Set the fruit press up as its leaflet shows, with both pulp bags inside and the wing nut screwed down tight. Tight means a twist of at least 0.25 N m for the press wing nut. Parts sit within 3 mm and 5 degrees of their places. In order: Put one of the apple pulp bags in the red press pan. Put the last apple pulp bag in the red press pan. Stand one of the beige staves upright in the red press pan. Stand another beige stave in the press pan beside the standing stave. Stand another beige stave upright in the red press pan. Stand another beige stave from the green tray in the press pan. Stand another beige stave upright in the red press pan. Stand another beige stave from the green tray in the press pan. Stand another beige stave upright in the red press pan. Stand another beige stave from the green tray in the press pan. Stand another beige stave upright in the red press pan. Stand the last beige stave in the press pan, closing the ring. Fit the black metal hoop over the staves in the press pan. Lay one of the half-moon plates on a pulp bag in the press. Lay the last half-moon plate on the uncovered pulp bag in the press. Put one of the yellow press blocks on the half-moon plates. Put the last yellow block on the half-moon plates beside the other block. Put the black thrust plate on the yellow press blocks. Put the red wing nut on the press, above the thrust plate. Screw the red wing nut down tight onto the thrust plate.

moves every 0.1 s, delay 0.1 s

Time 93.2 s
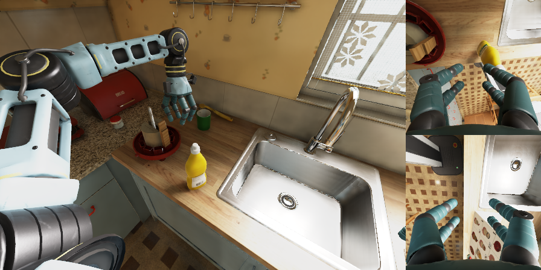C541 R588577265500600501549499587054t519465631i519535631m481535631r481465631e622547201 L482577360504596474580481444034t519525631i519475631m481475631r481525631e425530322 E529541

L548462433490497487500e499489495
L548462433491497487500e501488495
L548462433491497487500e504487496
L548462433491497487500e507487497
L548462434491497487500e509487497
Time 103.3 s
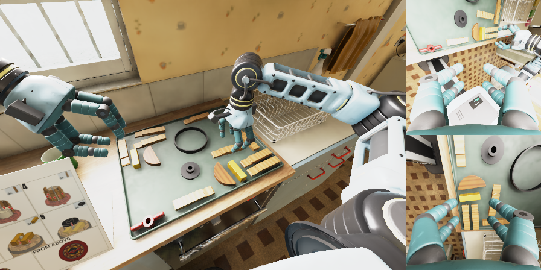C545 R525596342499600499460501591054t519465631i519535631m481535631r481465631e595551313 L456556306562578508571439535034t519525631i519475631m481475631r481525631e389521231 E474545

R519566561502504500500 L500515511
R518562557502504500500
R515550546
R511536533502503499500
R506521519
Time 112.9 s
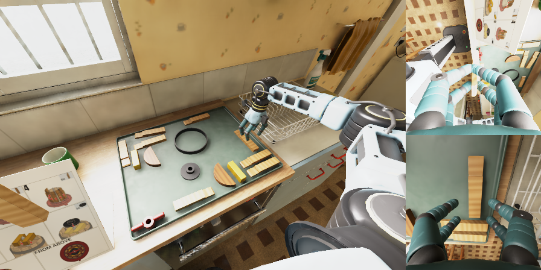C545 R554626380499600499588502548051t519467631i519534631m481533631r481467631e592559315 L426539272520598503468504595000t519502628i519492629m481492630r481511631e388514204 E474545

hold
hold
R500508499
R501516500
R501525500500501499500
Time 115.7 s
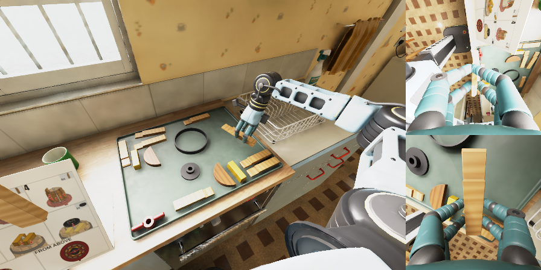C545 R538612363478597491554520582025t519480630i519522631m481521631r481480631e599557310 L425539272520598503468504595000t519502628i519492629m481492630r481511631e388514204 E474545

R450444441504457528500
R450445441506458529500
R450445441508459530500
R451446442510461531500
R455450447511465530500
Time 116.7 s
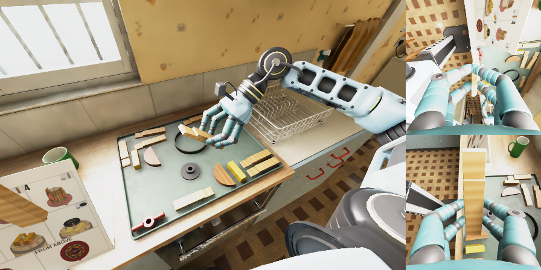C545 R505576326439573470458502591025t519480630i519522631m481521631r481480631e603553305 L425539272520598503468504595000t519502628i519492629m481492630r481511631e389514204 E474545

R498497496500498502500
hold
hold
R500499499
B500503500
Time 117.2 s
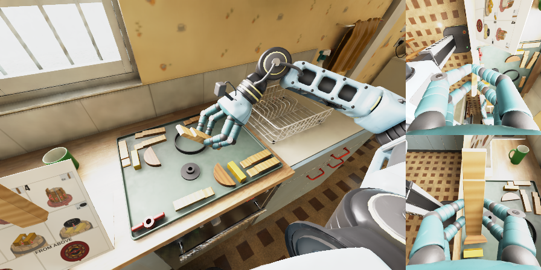C545 R503575324437571468454499589025t519480630i519522631m481521631r481480631e603553305 L425539272520598503468504595000t519502628i519492629m481492630r481511631e388514204 E474545

B499512499
B498525498
B496537497
B496548496
R495498495501500500500 B495555496
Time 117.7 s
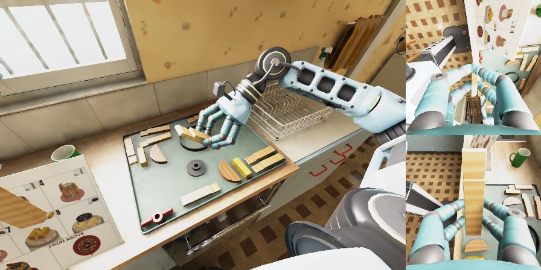C545 R502575324437570468454499589025t519480630i519522631m481521631r481480631e603553306 L424539271520598503468504595000t519502628i519492629m481492630r481511631e389514204 E474545

B495560495
R501500500 B494561495
B495559495
B495554496
B496547497
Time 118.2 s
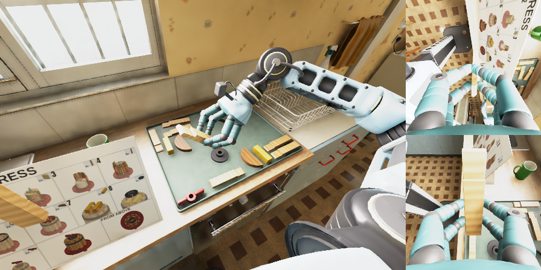C545 R503575324437571469454498589025t519480630i519522631m481521631r481480631e606553307 L425539272520598503468504595000t519502628i519492629m481492630r481511631e391514206 E474545

B497536497
B498524498
B499511499
hold
hold
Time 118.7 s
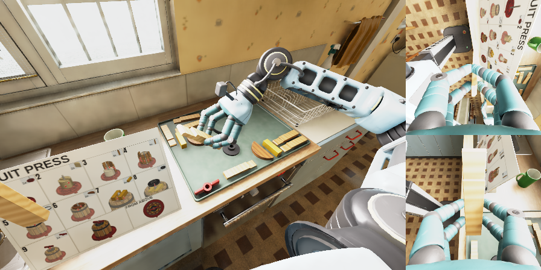C545 R504575325437571469454498589025t519480630i519522631m481521631r481480631e605553306 L426540272520598503468504595000t519502628i519492629m481492630r481511631e390514205 E474545

B500501500
B500502500
B500503500
B499504500
B499505499
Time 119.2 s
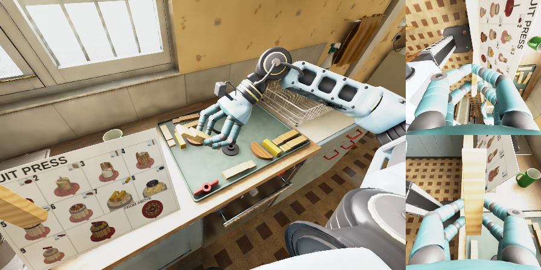C545 R503575324437571469454498589025t519480630i519522631m481521631r481480631e604553305 L425539272520598503468504595000t519502628i519492629m481492630r481511631e389514204 E474545

B500505499
B500505500
B499505500
B499506499
B500507499
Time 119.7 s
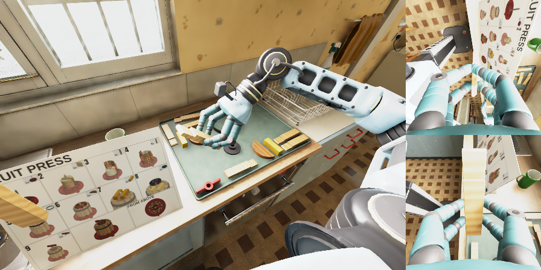C545 R503575324436571469454498589025t519480630i519522631m481521631r481480631e604553305 L425539272520598503468504595000t519502628i519492629m481492630r481511631e389514204 E474545

B500508500
Rt500521491i500465480 B499508500
B499508499
B499509499
B499509499
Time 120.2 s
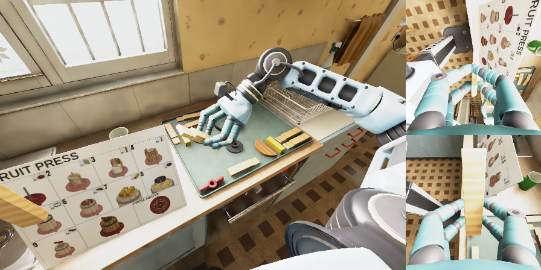C545 R503575324436571469454498589025t519480630i519521630m481521631r481480631e604553305 L425539272520598503468504595000t519502628i519492629m481492630r481511631e389514204 E474545

B499509499
B499510499
B499511499
B499511499
B499510500
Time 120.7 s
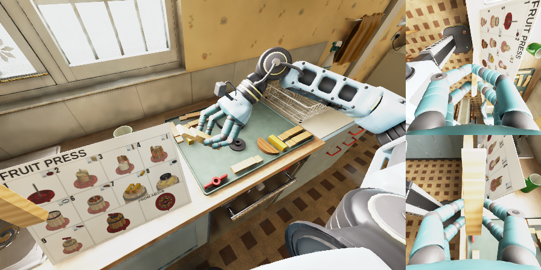C545 R503575324436571469454498589025t519480630i519521630m481521631r481480631e604553305 L425539272520598503468504595000t519502628i519492629m481492630r481511631e389514204 E474545

B499510500
B499511499
B499512499
B499511499
B499511499
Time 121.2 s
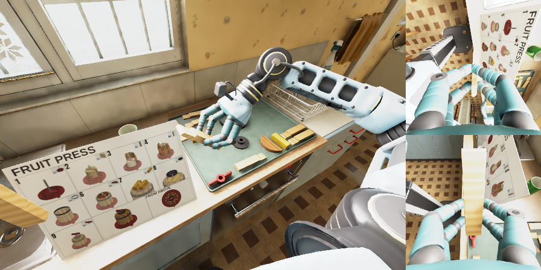C545 R503575324436571469454498589025t519480630i519521630m481521631r481480631e604553305 L425539272520598503468504595000t519502628i519492629m481492630r481511631e389514204 E474545

B499511499
B499511499
B499511499
B499511499
B499511499
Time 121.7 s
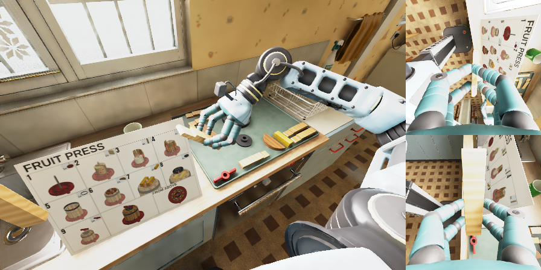C545 R503575324436571469454498589025t519480630i519521630m481521631r481480631e604553305 L425539272520598503468504595000t519502628i519492629m481492630r481511631e389514204 E474545

B499511499
B499511499
B499510499
B499510500
B499510500
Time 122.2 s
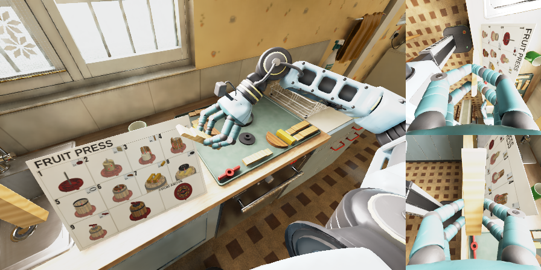C545 R503575324436571469454498589025t519480630i519521630m481521631r481480631e604553305 L425539272520598503468504595000t519502628i519492629m481492630r481511631e389514204 E474545

B499509499
B499509499
B499509499
B500508499
B500507499
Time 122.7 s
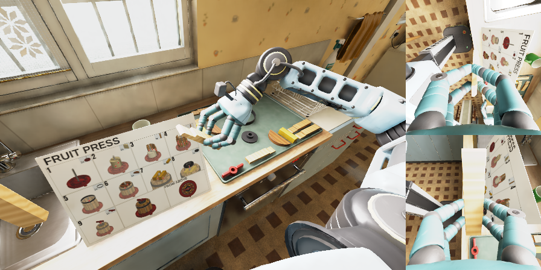C545 R503575324436571469454498589025t519480630i519521630m481521631r481480631e604553305 L425539272520598503468504595000t519502628i519492629m481492630r481511631e389514204 E474545

B499507500
B499507500
R501499498 B500506500
B500505499
B499505499
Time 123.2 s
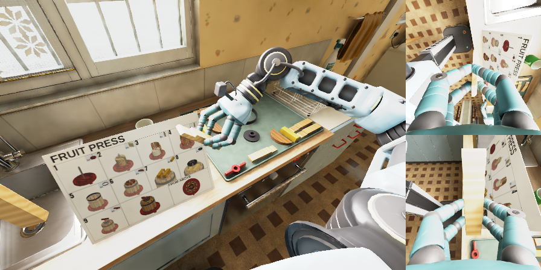C545 R503575324436571469454498589025t519480630i519521630m481521631r481480631e604553305 L425539272520598503468504595000t519502628i519492629m481492630r481511631e389514204 E474545

B499504500
B500503500
B500503500
hold
L500500499 B500502500
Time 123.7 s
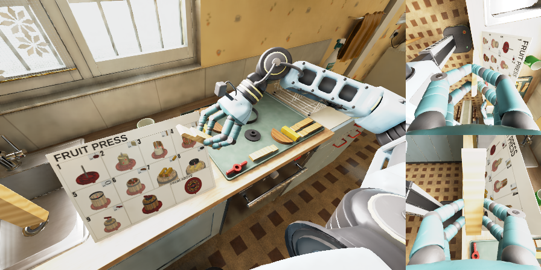C545 R503575324436571469454498589025t519480630i519521630m481521631r481480631e603553305 L425539272520598503468504595000t519502628i519492629m481492630r481511631e388514204 E474545

hold
B500502500
B499506499
B498516498
B497528498
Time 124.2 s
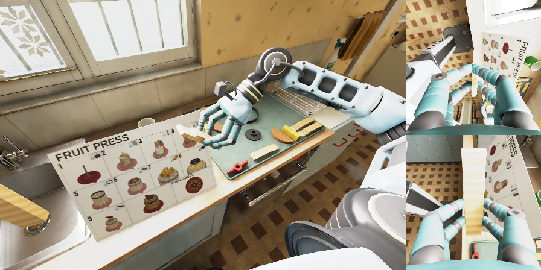C545 R503575324436570469454498589025t519480630i519521630m481521631r481480631e603553305 L425539272520598503468504595000t519502628i519492629m481492630r481511631e388514204 E474545

B497539497
B496548496
B495556496
B494561496
B495563495
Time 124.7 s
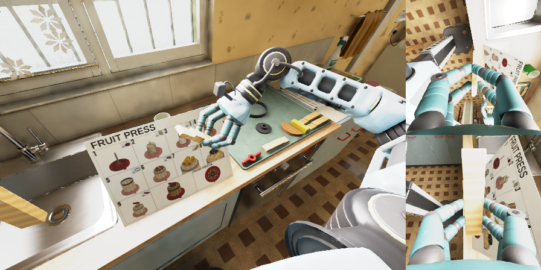C545 R503575324437571469454498589025t519480630i519521630m481521631r481480631e606553307 L425539272520598503468504595000t519502628i519492629m481492630r481511631e391514205 E474545

B495564494
B495563495
B494559496
B495553496
B496546496
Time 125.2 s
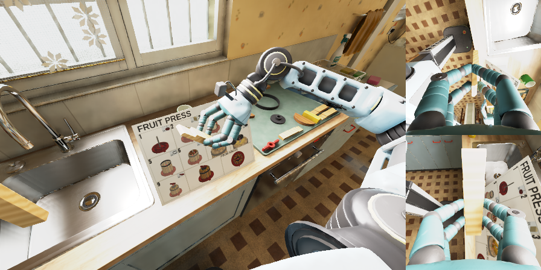C545 R503575324437571469454498589025t519480630i519521630m481521631r481480631e607553307 L425540272520598503468504595000t519502628i519492629m481492630r481511631e392514206 E474545

B497537497
B497526498
B499515499
hold
hold
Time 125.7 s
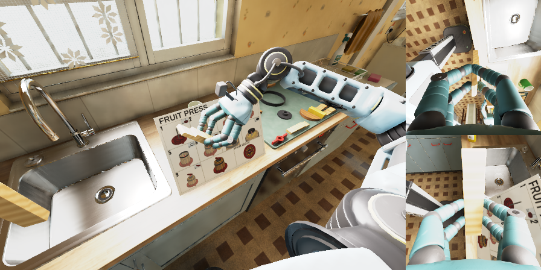C545 R504575325437571469454498589025t519480630i519521630m481521631r481480631e605553306 L426540272520598503468504595000t519502628i519492629m481492630r481511631e390514205 E474545

B499500500
B499502499
B500503499
B500503500
B500504500
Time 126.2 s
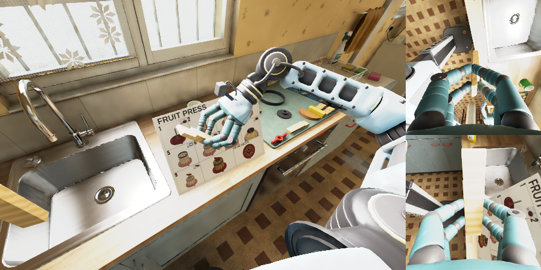C545 R503575324436571469454498589025t519480630i519521630m481521631r481480631e603553305 L425539272520598503468504595000t519502628i519492629m481492630r481511631e388514204 E474545

B500504500
B500505500
B499505500
B499506499
B499507499
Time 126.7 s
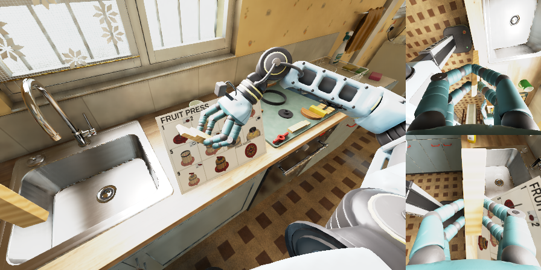C545 R503575324436571469454498589025t519480630i519521630m481521631r481480631e603553305 L425539272520598503468504595000t519502628i519492629m481492630r481511631e388514204 E474545

B499508499
B499508500
B500508500
Rt500520492i500465481m500464480 B500508499
B499509499
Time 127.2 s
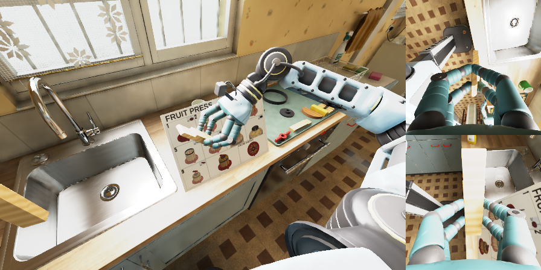C545 R503575324436571469454498589025t519480630i519521630m481521631r481480631e604553305 L425539272520598503468504595000t519502628i519492629m481492630r481511631e389514204 E474545

B499509499
B499510499
B499510499
B499510499
B499510499
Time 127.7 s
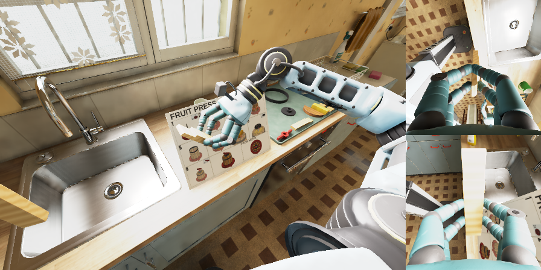C545 R503575324436571469454498589025t519480630i519521630m481521631r481479631e604553305 L425539272520598503468504595000t519502628i519492629m481492630r481511631e389514204 E474545

B499511499
B499511500
B499511500
B499511499
B499512499
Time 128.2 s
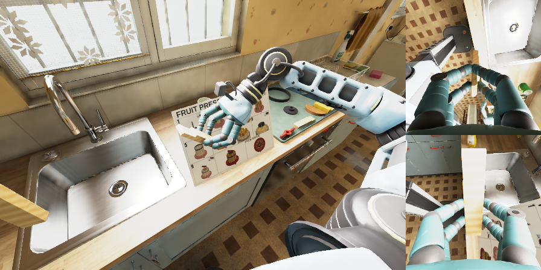C545 R503575324436571469454498589025t519480630i519521630m481521631r481479631e604553305 L425539272520598503468504595000t519502628i519492629m481492630r481511631e389514204 E474545

B499512499
B499511499
B499511499
B499511499
B499511499
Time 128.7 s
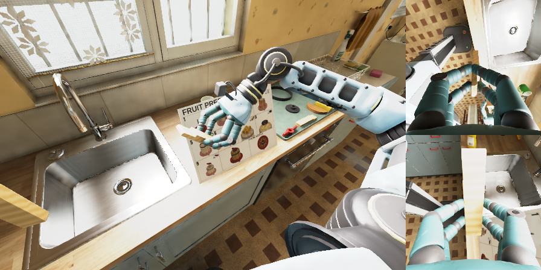C545 R503575324436571469454498589025t519480630i519521630m481521631r481479631e604553305 L425539272520598503468504595000t519502628i519492629m481492630r481511631e389514204 E474545

B499511499
B499511499
B499510499
B499510499
B499510499
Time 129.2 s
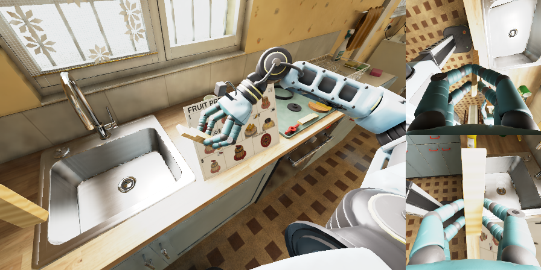C545 R503575324436571469454498589025t519480630i519521630m481521631r481479631e604553305 L425539272520598503468504595000t519502628i519492629m481492630r481511631e389514204 E474545

B499509500
B499509500
B499509499
B499508499
B500507499
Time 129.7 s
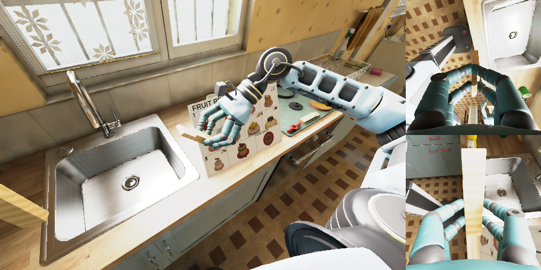C545 R503575324436571469454498589025t519480630i519521630m481521631r481479631e604553305 L425539272520598503468504595000t519502628i519492629m481492630r481511631e389514204 E474545

B500507500
B499507500
B499507500
B500506499
B500505499
